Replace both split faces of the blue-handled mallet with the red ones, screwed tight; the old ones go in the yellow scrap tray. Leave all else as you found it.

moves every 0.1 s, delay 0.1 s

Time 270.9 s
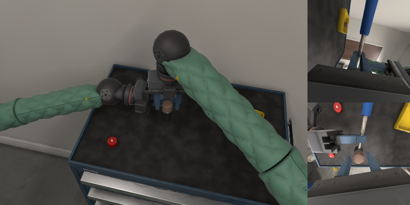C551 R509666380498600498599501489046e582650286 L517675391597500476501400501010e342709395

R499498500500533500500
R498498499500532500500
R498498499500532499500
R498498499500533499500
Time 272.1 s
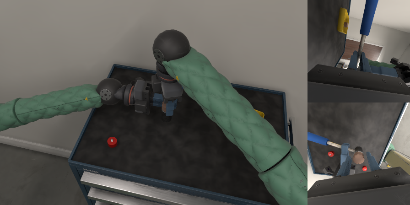C551 R508666381499600500506500400046e582650286 L516675391597500476501400501010e342709395

R498498499500532499500
R498499499499533499500
R498498499499533499500
R498498499500532499500
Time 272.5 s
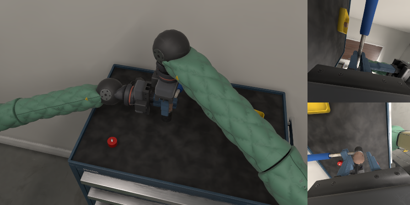C551 R508666382500600499461499408046e582650287 L517674391597500476501400501010e342709395

R498498499500532499500
R499498499500532500500
R499498499500533500500
R499498499500533499500
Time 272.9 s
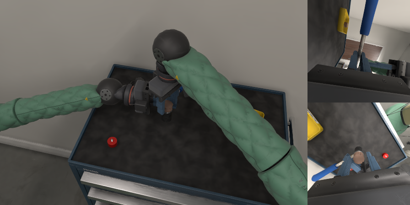C551 R508666382500600499424499435046e582651287 L517675391597500476501400501010e342709395

R498499499500532499500
R498499499500532499500
R498498499500533499500
R498498499500526500500
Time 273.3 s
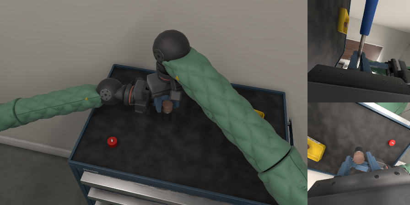C551 R509666382501600499403500476046e582651287 L517675391597500476501400501010e342709395

R498498500500513500500
hold
hold
R499498499500500500500
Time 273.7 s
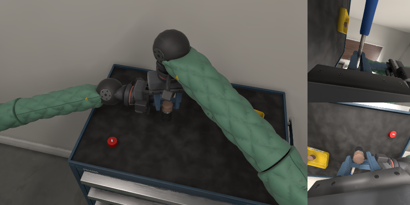C551 R509666383500600499401500488046e582651287 L517675391597500476501400501010e342709395

hold
hold
hold
R498498499500500500496
hold
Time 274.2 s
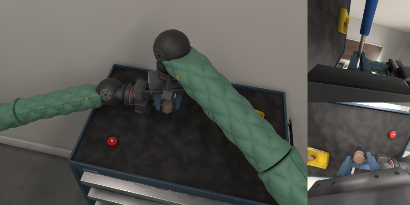C551 R509666382500600499401500488046e582651287 L517675391597500476501400501010e342709395

R498498499500500500496
hold
R499499499500500499496
hold
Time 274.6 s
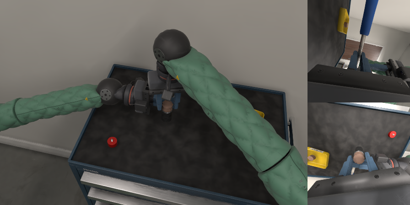C551 R509666382500600499401500488034e582651287 L517675391597500476501400501010e342709395

R498498499500500500496
hold
R499498499500500500496
hold
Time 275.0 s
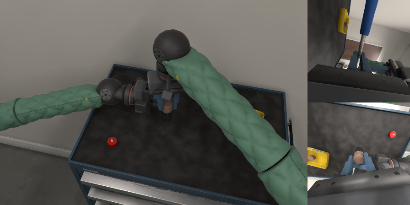C551 R509666382500600499401500488030e582651287 L517674391597501476501400501010e342709395

R499498500500500500496
hold
R498498499
R498498499
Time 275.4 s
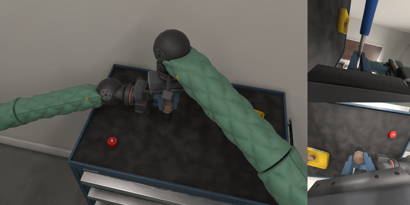C551 R509666382500600498401500488030e582651287 L517675391597501477501400501010e342709395

hold
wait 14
R499498499501491500500
R499498499501475500500
R498498499500463500500
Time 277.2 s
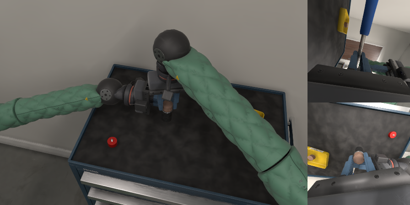C551 R509666382500600499402500479030e582651287 L517675391597501477501400501010e342709395

R498498500500458500500
R498498500500458501500
R499498500500459501500
R499498499500459501500
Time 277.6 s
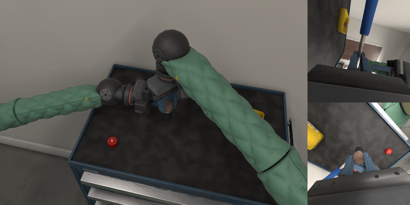C551 R508666382500600499430500429030e581651287 L516675391597501476501400502010e342709395

R498498499500458501500
R498498499500457501500
R498498499500458501500
R498498499500458501500
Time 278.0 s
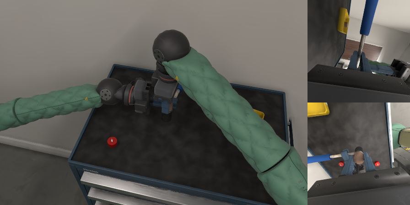C551 R508666382499600500483500402030e581652287 L516675391597500476501400502010e342709395

R498498499499458500500
R498498499499458500500
R498498499499458501500
R498498499500459501500
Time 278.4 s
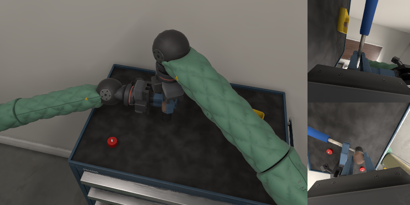C551 R508666381499600500541500409030e581652287 L516674391597500476501400501010e342709395

R498498499500458501500
R498498499500458500500
R498498499500457500500
R498498499500458500500
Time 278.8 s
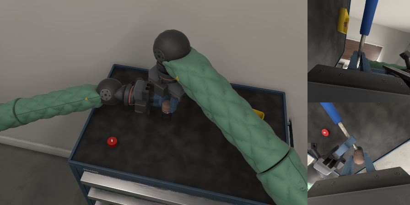C551 R508666380498600499585501448030e581653287 L516674391597500476501400501010e342710395

R499498499500459501500
R499498499500458501500
R499498499500467500500
R498498499500483500500
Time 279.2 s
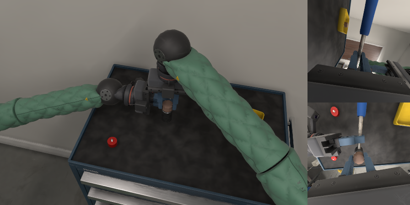C551 R509666380498600499600502504030e581653287 L517675391597501477501400501010e342709395

hold
hold
hold
hold
R499498499e500496501
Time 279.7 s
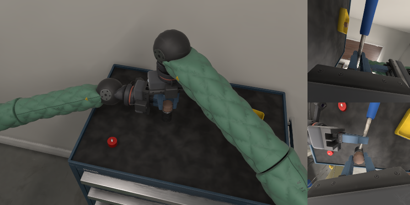C551 R509666380498600499599502512030e581653287 L517675391597501476501400501010e342709395

hold
R499497499e500493502
R498499499e498504504
hold
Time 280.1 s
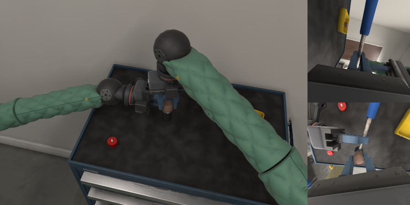C551 R509666380498600499599502512030e582651287 L517675391597501477501400501010e342709395

hold
hold
hold
hold
R499498499
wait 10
R498498499500500500516
hold
